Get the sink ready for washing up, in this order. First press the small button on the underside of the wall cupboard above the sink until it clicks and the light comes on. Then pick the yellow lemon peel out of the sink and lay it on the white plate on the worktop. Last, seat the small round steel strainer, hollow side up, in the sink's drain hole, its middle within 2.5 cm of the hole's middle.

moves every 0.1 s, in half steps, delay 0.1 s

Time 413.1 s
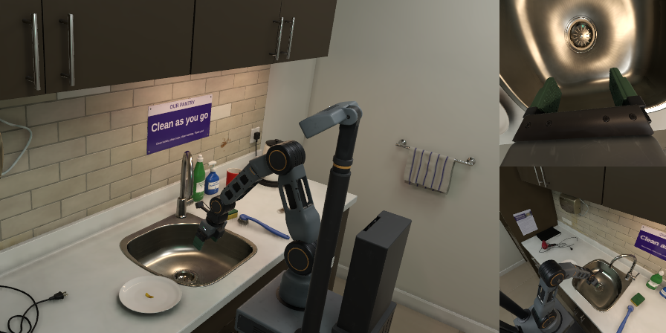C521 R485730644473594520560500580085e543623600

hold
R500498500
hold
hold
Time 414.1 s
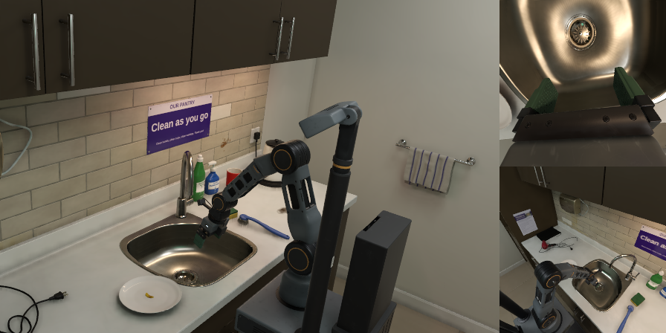C521 R486727643473594520560500580094e547621597

done
